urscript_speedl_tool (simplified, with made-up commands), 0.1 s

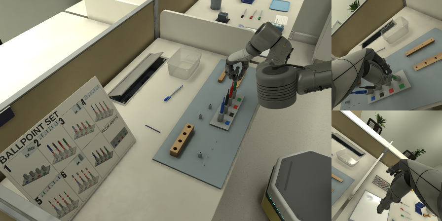R 478 448 1380, 0 100 0, -89 0 46, 104, tips 9 -10 133, 25 112 135, 7 113 135, -11 113 131. L 309 730 980, 14 99 -7, 92 -16 -37, 4, tips 17 -40 134, 26 -60 136, 6 -59 135, -11 -44 67. Base. Camera 865, 0 69 73, 100 -1 0

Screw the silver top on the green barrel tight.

right: speedl(in_tool([0.000, 0.000, 0.000, 0.00, 0.00, 0.00]), a=5)
right: rq_move(0)
right: set_thumb([0.000, 0.000, 0.000])
right: set_index([0.000, 0.000, 0.000])
right: set_middle([0.000, 0.000, 0.000])
right: set_ring([0.000, 0.000, 0.000])
left: speedl(in_tool([-0.004, 0.003, 0.000, 0.02, -0.32, 1.97]), a=5)
left: rq_move(255)
left: set_thumb([0.000, 0.000, 0.000])
left: set_index([0.000, 0.000, 0.000])
left: set_middle([0.000, 0.000, 0.000])
left: set_ring([0.000, -0.005, -0.010])
set_base([0.000, 0.000, 0.00])
